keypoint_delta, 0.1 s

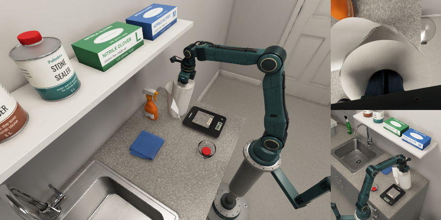R 72 603 742, -12 98 13, 39 -8 92, 9. Camera 819, -3 73 69, 100 4 0

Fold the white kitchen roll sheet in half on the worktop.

R520490478470495513483486543
